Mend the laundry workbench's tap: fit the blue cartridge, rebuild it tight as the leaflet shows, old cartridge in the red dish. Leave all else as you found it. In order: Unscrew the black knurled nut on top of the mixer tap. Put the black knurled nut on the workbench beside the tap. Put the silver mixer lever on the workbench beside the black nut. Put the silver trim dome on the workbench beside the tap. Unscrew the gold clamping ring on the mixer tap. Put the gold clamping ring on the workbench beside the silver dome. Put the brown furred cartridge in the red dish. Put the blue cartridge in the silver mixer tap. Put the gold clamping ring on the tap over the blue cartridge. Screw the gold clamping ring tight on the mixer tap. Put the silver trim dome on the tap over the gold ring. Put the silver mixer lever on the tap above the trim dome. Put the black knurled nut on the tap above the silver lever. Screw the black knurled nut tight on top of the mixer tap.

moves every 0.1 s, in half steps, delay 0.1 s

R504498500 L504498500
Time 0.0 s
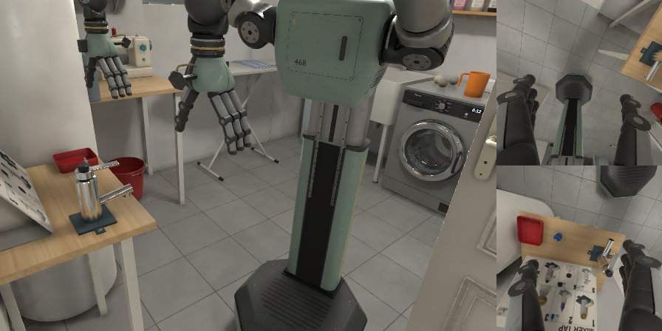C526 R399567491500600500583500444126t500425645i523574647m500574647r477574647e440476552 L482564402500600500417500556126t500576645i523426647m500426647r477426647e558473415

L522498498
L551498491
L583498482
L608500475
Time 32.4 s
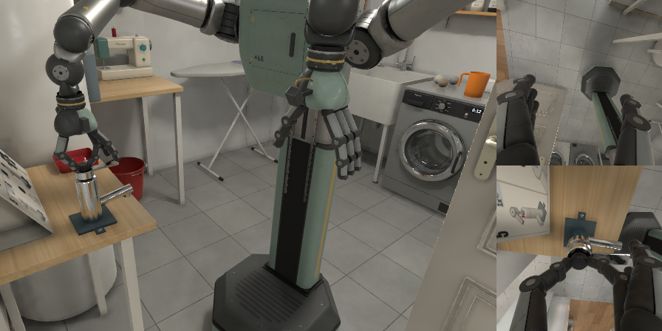C526 R399604442500600500548500588019t500480644i523578645m500517646r477578645e412502511 L530565385500600500427500569126t500576645i523426647m500426647r477426647e603479397

R502496504500398500500e502500496
R502496504500398500500e500506496
R502496504500398500500e500506496
R502496504500398500500e500504496
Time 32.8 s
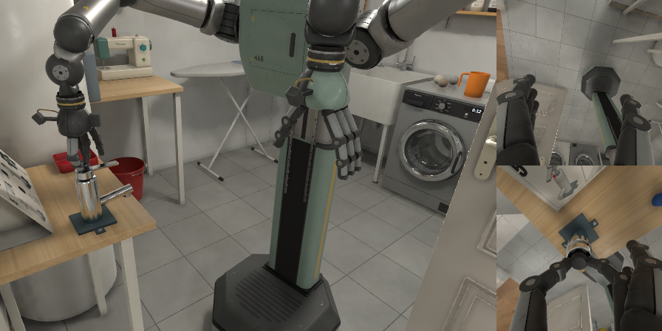C526 R399604442500600500471500596019t500480644i523578645m500517646r477578645e412502511 L530565385500600500427500569126t500576645i523426647m500426647r477426647e603479397

R500496504500400500500t500522490m500467482e502500496
R500496504500400500500e502500496
R500494504500398500500e502502494
R500496502500406500500
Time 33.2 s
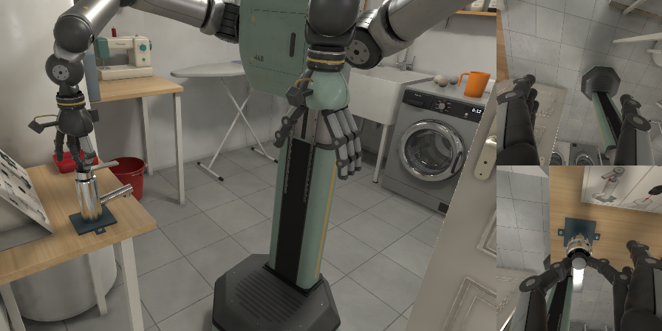C526 R399603442501600500413500549019t500480644i523578645m500517646r477578645e412502510 L530565385500600500427500569126t500576645i523426647m500426647r477426647e603479397

R500496502500440500500
hold
hold
R502496504498500500500
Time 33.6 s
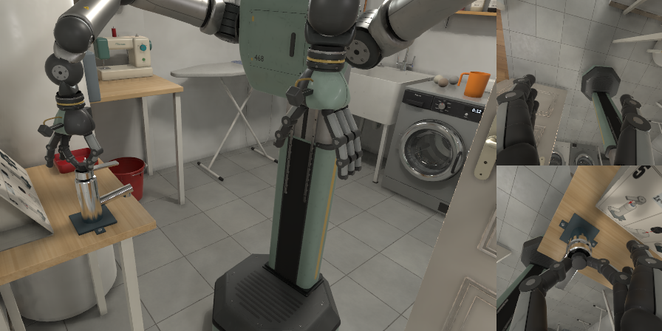C526 R398604442501600500403500525019t500480644i523578645m500517646r477578645e413500510 L530565385500600500427500569126t500576645i523426647m500426647r477426647e603479397

hold
hold
R502496502500504500500t500517493m500474488
R502496502500510500500t500506498m500491497
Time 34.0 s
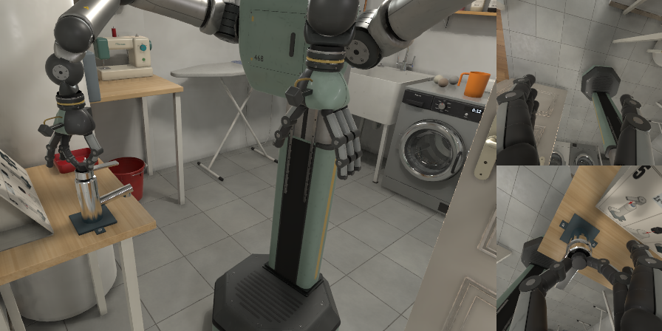C526 R399604442501600500404501526019t500480644i523578645m500518646r477578645e412501510 L530565386500600500427500569126t500576645i523426647m500426647r477426647e602479397

R502496504500520500500t500499500m500500501
R500496504500536500500m500500499
R500496504500564500500t500499500m500500499
R502498502500590500500m500500499
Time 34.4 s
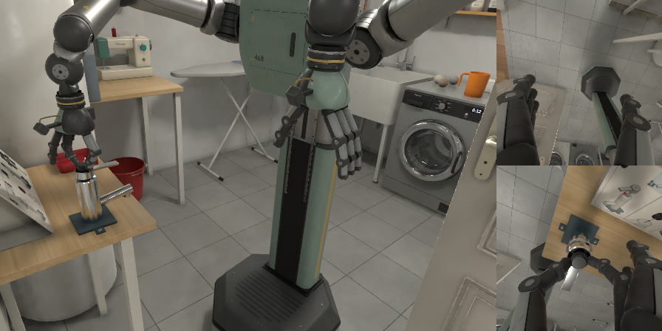C526 R399603442501600500420501561024t500478644i523578645m500520646r477578645e411502511 L530565386500600500427500569126t500576645i523426647m500426647r477426647e602479397

R502500502500602500500t500498500m500502500
R502498504500604500500t500496500m500503500
R502498504500604500500m500503500
R500498502500604500500t500498500i500506497m500503500r500506497e500508496
